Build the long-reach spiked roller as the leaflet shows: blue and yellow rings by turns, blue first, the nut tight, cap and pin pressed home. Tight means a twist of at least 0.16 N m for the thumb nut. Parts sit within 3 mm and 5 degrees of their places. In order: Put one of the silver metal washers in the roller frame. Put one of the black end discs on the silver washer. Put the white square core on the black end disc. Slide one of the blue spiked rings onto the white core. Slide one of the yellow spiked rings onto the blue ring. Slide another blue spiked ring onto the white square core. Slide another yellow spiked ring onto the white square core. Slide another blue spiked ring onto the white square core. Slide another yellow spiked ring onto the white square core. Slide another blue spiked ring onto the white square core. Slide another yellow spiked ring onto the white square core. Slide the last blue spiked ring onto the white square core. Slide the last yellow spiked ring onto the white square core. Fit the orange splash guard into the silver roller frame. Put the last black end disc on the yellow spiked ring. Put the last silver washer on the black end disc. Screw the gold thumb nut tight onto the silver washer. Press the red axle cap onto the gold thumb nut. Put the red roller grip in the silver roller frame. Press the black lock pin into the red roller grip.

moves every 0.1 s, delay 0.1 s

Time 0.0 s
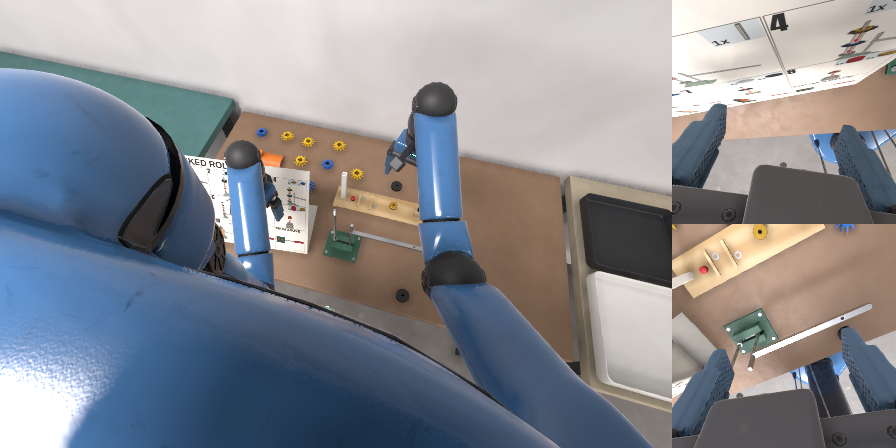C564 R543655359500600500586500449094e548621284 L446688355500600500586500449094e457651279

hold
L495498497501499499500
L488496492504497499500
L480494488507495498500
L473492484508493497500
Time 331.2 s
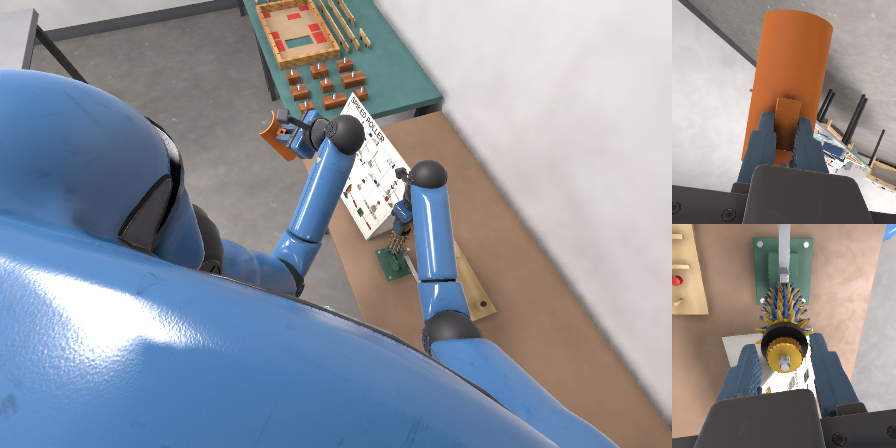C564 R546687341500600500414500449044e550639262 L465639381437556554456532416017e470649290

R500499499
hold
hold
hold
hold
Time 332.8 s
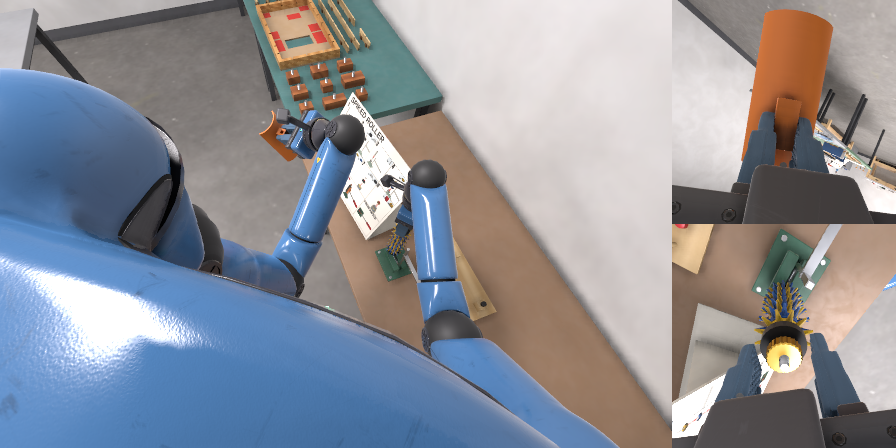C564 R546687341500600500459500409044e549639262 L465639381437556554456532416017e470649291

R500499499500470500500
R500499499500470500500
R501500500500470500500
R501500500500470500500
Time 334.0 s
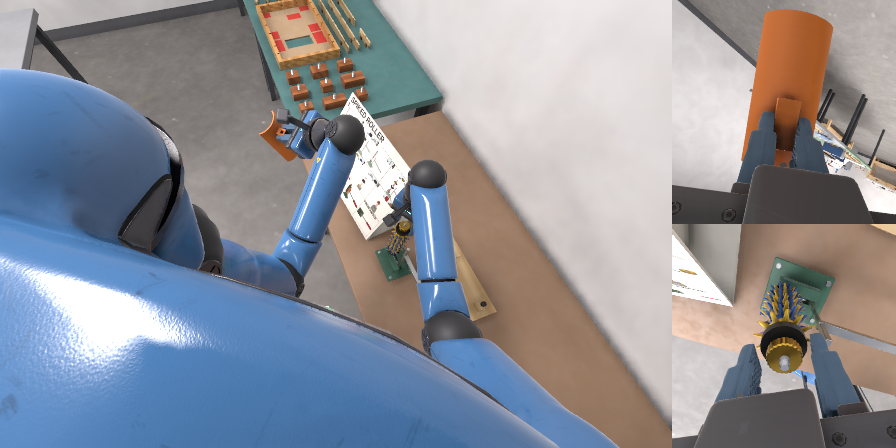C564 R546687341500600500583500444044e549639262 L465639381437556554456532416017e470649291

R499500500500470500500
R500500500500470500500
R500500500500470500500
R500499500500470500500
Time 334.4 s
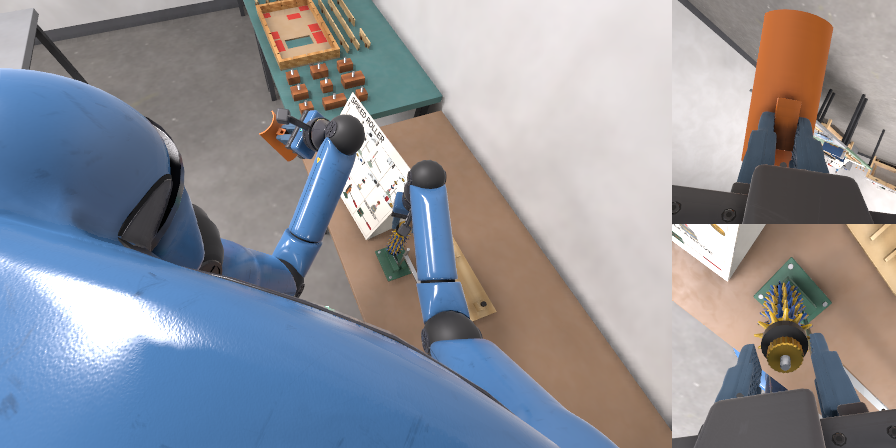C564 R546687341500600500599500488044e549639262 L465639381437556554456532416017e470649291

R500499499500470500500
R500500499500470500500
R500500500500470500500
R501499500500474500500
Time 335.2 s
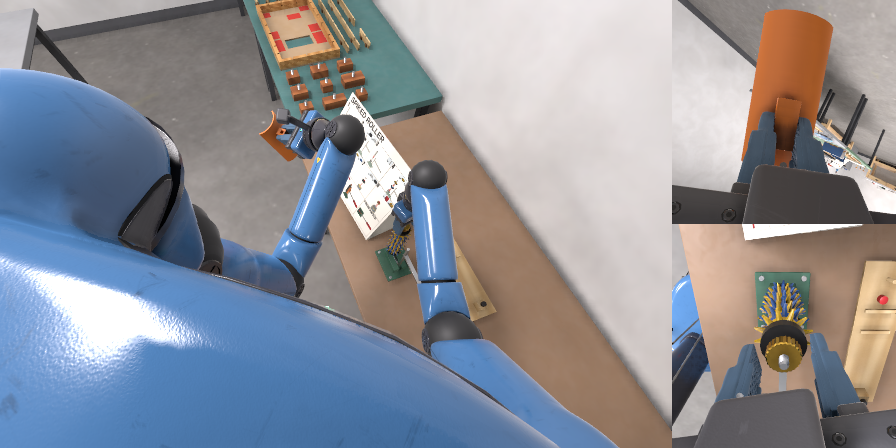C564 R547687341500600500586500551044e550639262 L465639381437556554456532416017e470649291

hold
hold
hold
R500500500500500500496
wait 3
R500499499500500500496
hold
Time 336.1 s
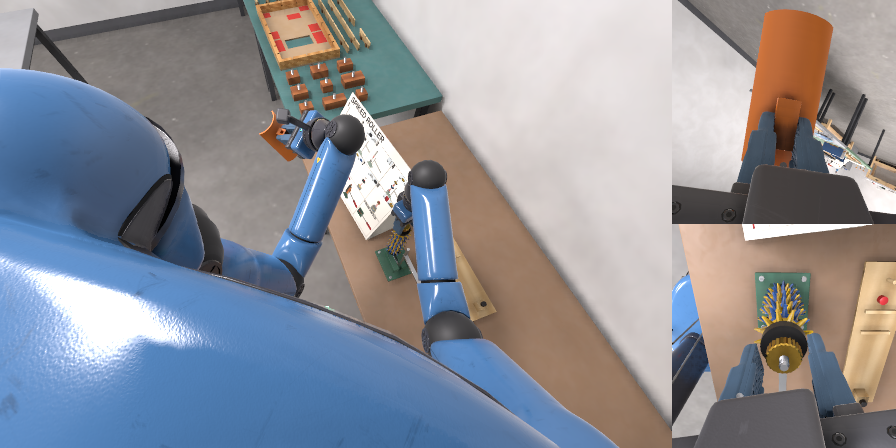C564 R547687341500600500586500551036e549639262 L465639381437556554456532416017e470649291

R500500500500500500496
hold
R500500500500500500496
hold
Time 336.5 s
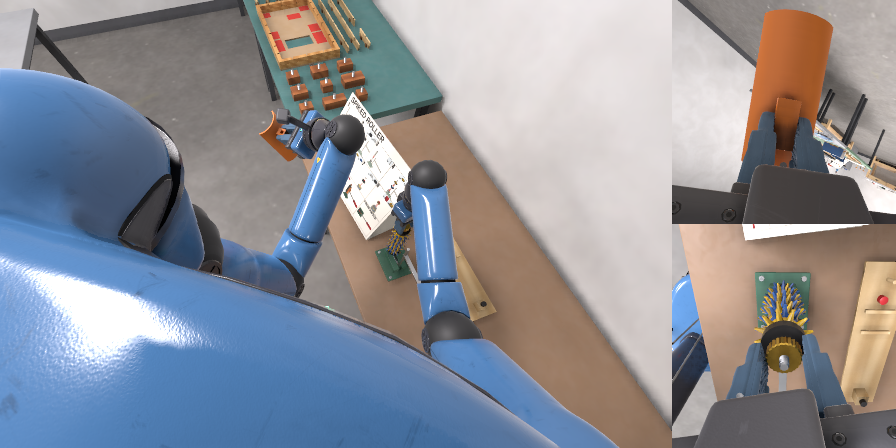C564 R546687341500600500586500551028e549639262 L465639381437556554456532416017e470649291

R500500500500500500496
hold
hold
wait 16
R500500500500504500500
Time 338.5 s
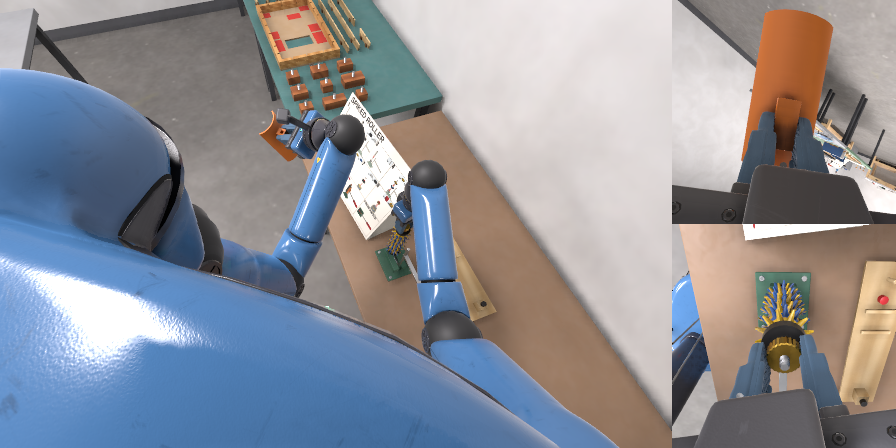C564 R546687341500600500586500551028e550639262 L465639381437556554456532416017e470649291

R500500500500518500500
R500500500500532500500
R500500500500538500500
R500500500500539500500
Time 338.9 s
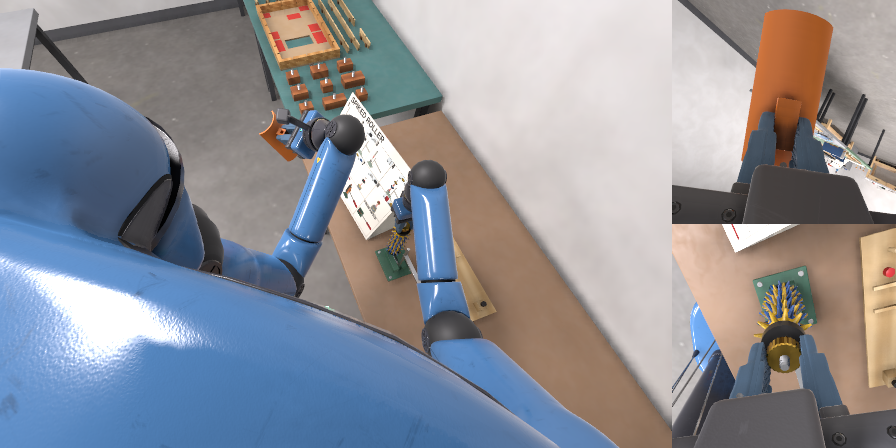C564 R546687341500600500599500512028e549639262 L465639381437556554456532416017e470649291

R500500500500539500500
R500500500500539500500
R500500500500538500500
R500500500500538500500
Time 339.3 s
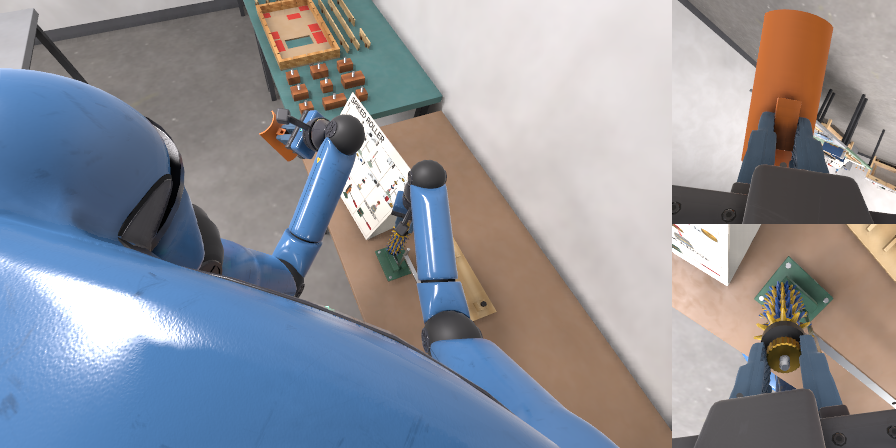C564 R546687341500600500589500454028e549639262 L465639381437556554456532416017e470649291

R500500500500539500500
R500500500500539500500
R500500500500539500500
R500500500500539500500
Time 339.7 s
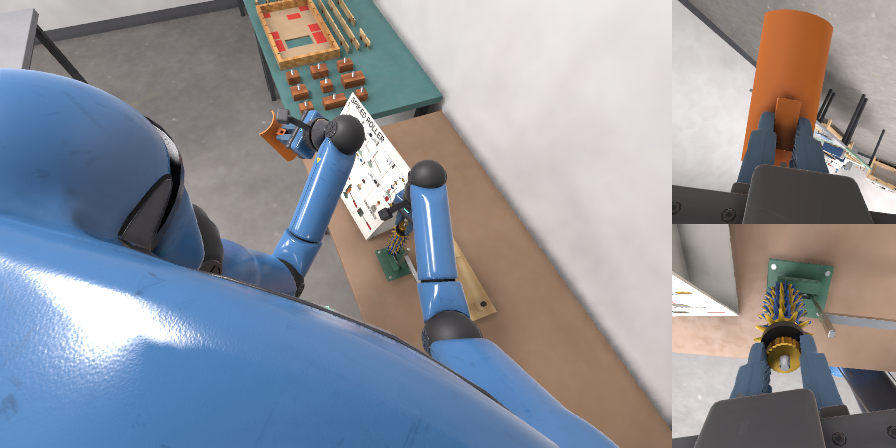C564 R546687341500600500548500412028e549639262 L465639381437556554456532416017e470649291

R500500500500539500500
R500500500500539500500
R500500500500538500500
R500500500500538500500
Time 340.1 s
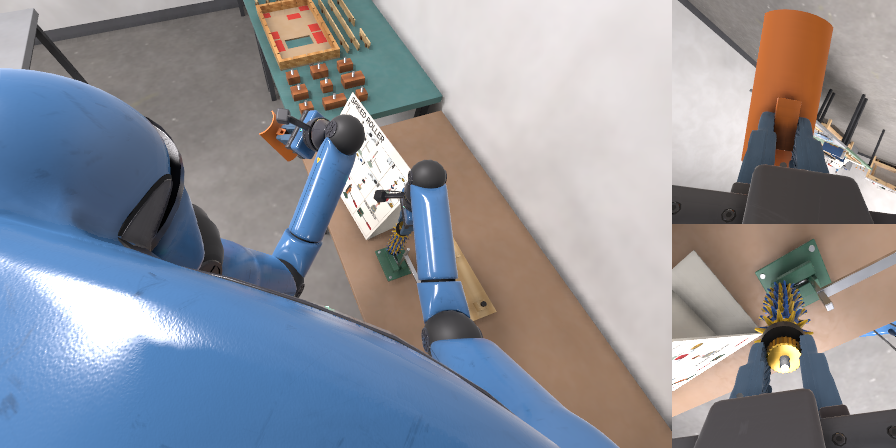C564 R546687341500600500490500401028e549639262 L465639381437556554456532416017e470649291

R500500500500539500500
R500500500500539500500
R500500500500539500500
R500500500500538500500
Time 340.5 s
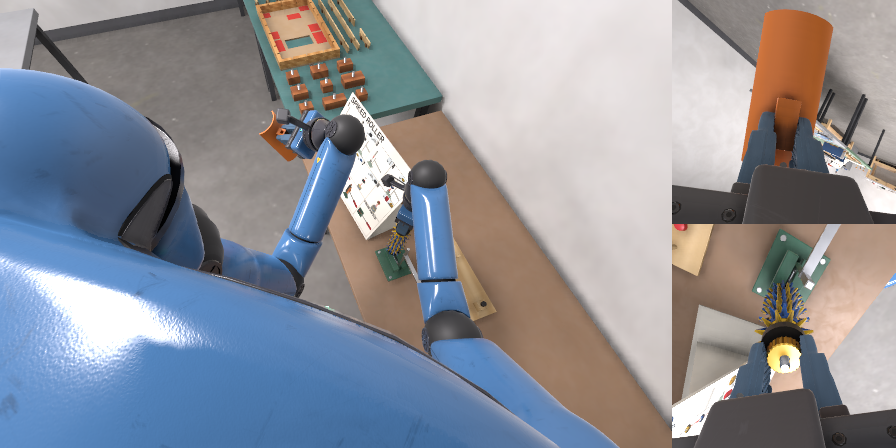C564 R546687341500600500435500424028e550639262 L465639381437556554456532416017e470649291

R500500500500534500500
R500500500500521500500
hold
hold
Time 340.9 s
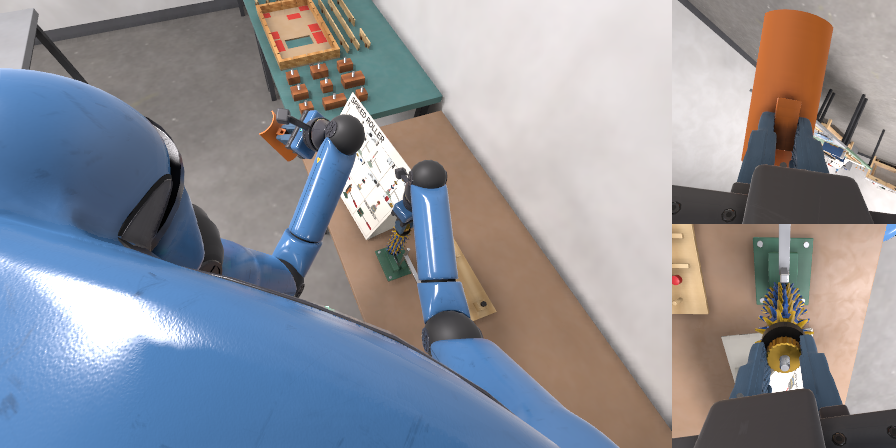C564 R546687341500600500414500449028e550639262 L465639381437556554456532416017e470649291

R500500500500500500516
hold
hold
hold
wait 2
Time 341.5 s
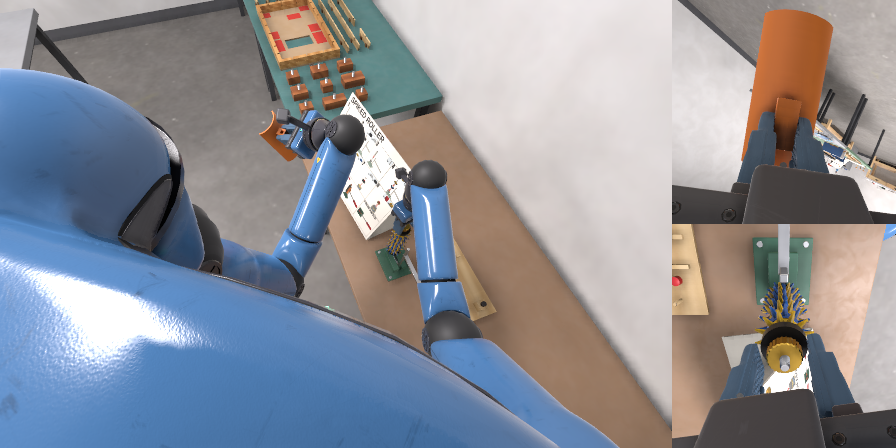C564 R546687341500600500414500449044e550639262 L465639381437556554456532416017e470649291

hold
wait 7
R500499500500497500500
R500499499500486500500
R500500499500475500500
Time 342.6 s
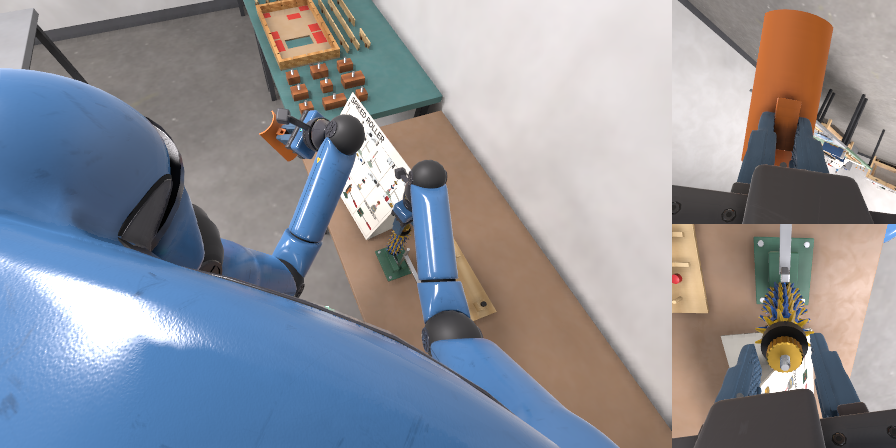C564 R546687341500600500419500441044e550639262 L465639381437556554456532416017e470649291

R500500500500471500500
R500500500500470500500
R500500500500470500500
R500500499500470500500
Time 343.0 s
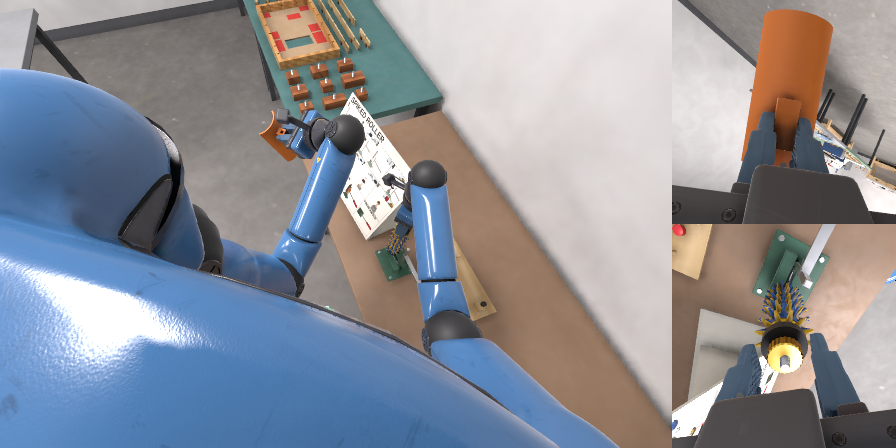C564 R546687341500600500454500411044e550639262 L465639381437556554456532416017e470649291

R500499500500470500500
R500499500500470500500
R500500500500470500500
R500500499500470500500
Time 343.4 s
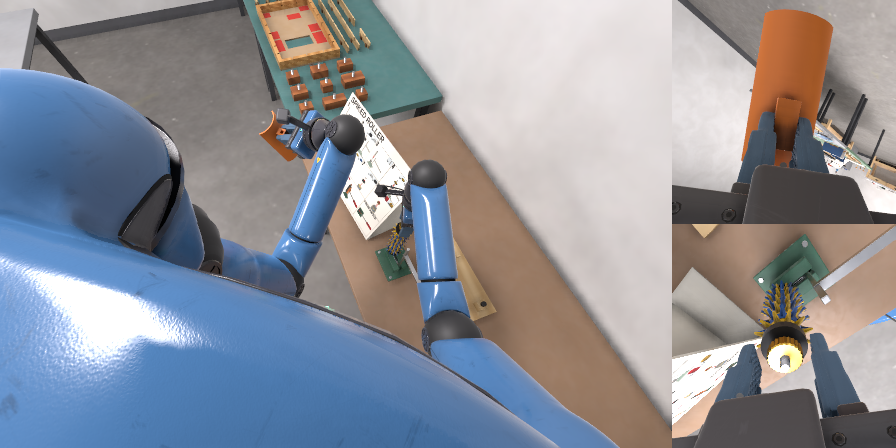C564 R546687341500600500499500400044e549639262 L465639381437556554456532416017e470649291

R500500499500470500500
R500500500500470500500
R500500500500470500500
R500499500500470500500
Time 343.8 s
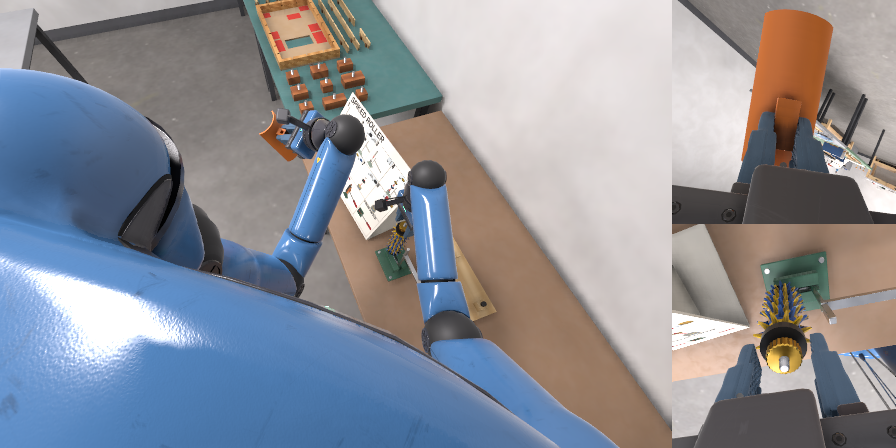C564 R546687341500600500544500410044e549639262 L465639381437556554456532416017e470649291

R500499500500471500500
R500499500500471500500
R500500500500470500500
R500500499500470500500
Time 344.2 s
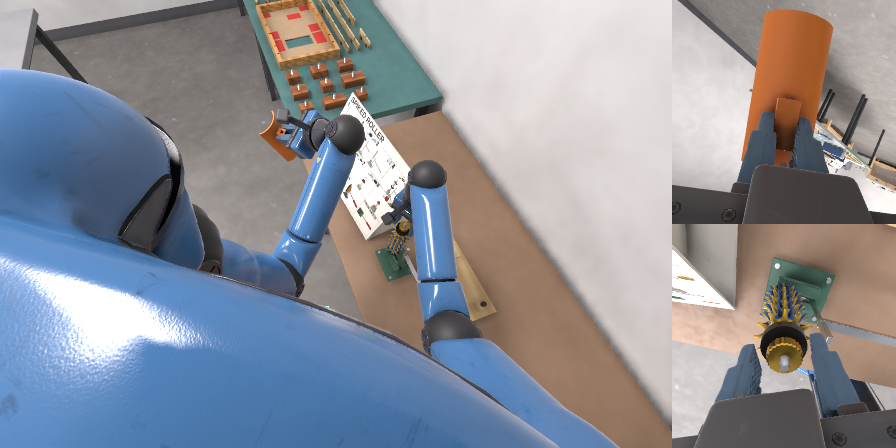C564 R546687341500600500579500439044e549639262 L465639381437556554456532416017e470649291

R500500499500470500500
R500500500500470500500
R500500500500470500500
R499499500500470500500
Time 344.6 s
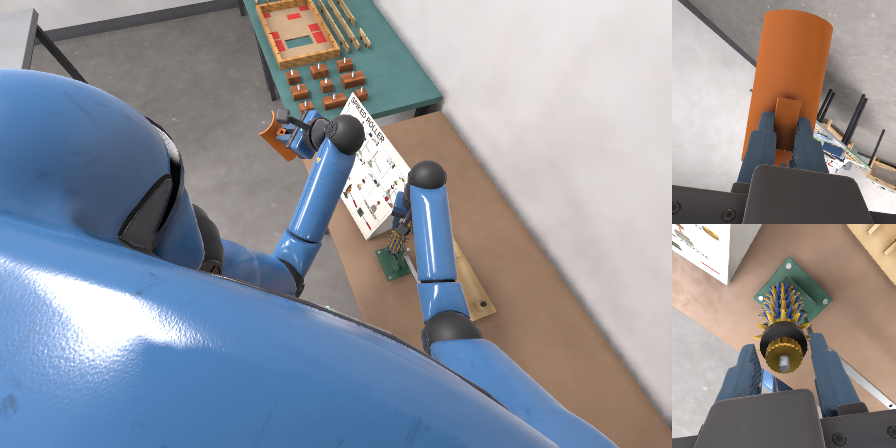C564 R546687341500600500598500481044e549639262 L465639381437556554456532416017e470649291

R499499500500470500500
R500499500500470500500
R500500500500470500500
R500500499500470500500
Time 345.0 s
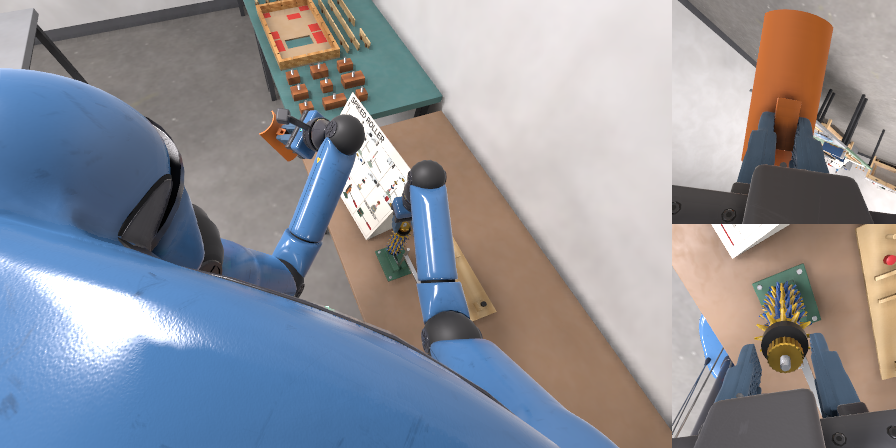C564 R546687341500600500596500528044e549639262 L465639381437556554456532416017e470649291

R500500499500473500500
R501500500500485500500
hold
hold
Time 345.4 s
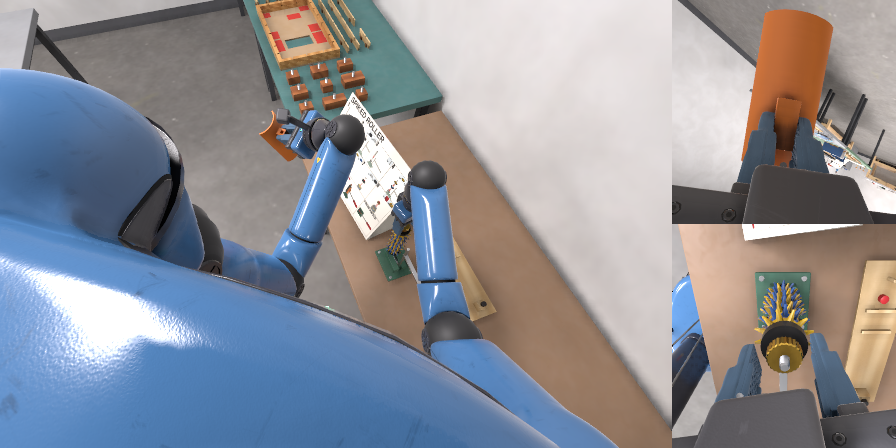C564 R547687341500600500586500551044e549639262 L465639381437556554456532416017e470649291

R500499500500500500500
hold
hold
hold
R500500500500500500496
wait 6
R499500499500500500506
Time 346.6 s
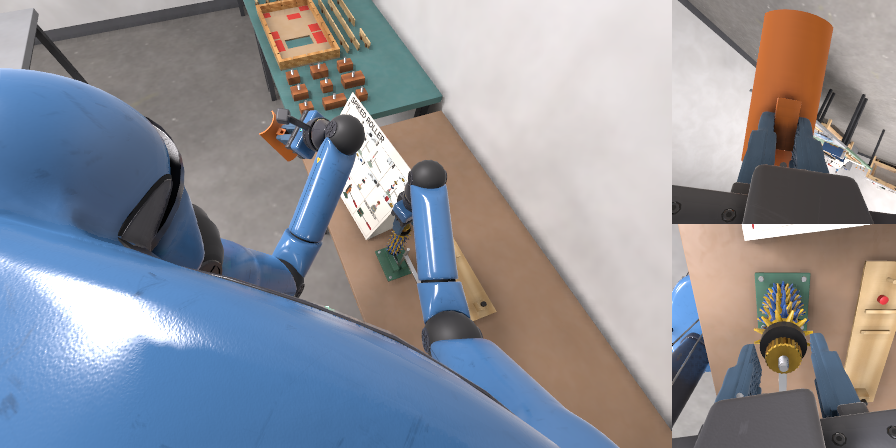C564 R547687341500600500586500551040e550639262 L465639381437556554456532416017e470649291

R499500499500500500506
R500500500500500500506
R500499500500500500506
R500499500500500500506
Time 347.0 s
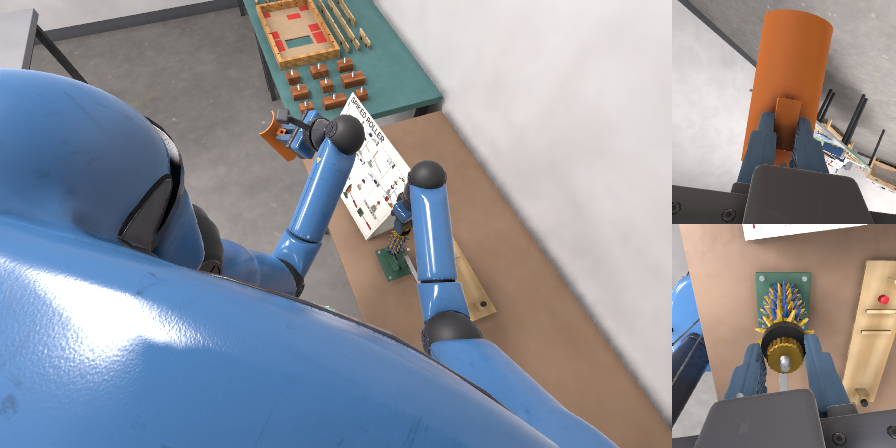C564 R546687341500600500586500551032e549639262 L465639381437556554456532416017e470649291

R500500500500500500506
R500500500500500500506
R500500500500500500506
hold
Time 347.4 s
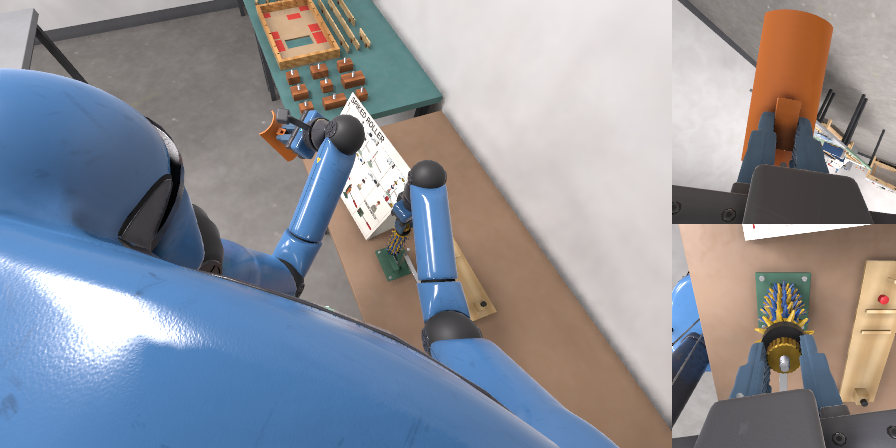C564 R546687341500600500586500551028e549639262 L465639381437556554456532416017e470649291

hold
hold
R500500500500500500506
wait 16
R500500500500504500500
R500500500500518500500
R500500500500532500500
R500500500500538500500
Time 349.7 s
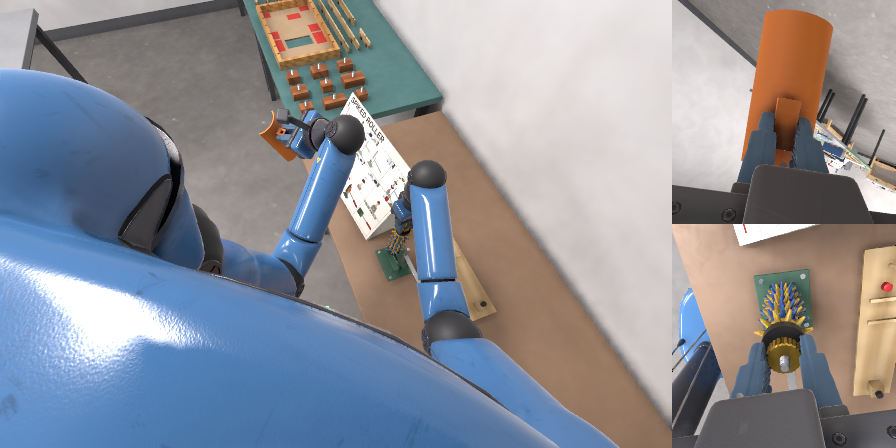C564 R546687341500600500596500527028e549639262 L465639381437556554456532416017e470649291

R500500500500539500500
R500500500500539500500
R500500500500538500500
R500500500500538500500
